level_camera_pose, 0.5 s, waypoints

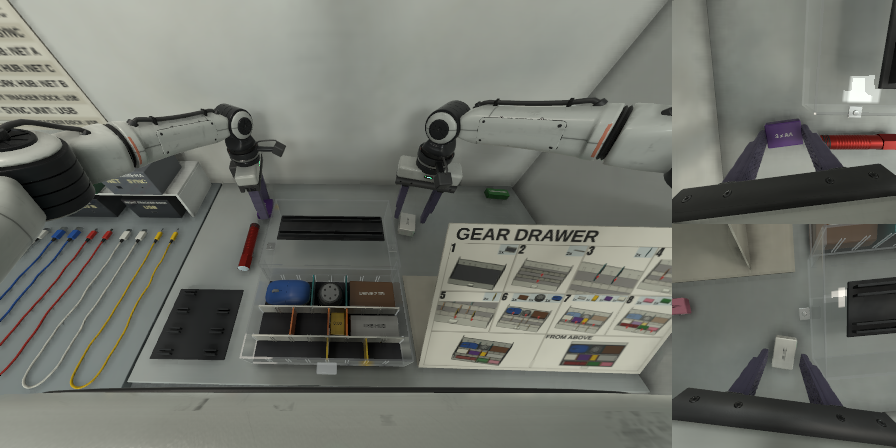R 203 465 395, 0 100 0, -97 0 25, 58. L -215 497 457, 0 100 0, 15 0 -99, 63. Base. Head 0 52. Camera 518, 0 79 62, 100 0 0
R551616349500600500403500525058 L446624364500600500515500401063 B500500500 E500500

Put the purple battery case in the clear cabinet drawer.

L446609363500600500522500403056 E501500
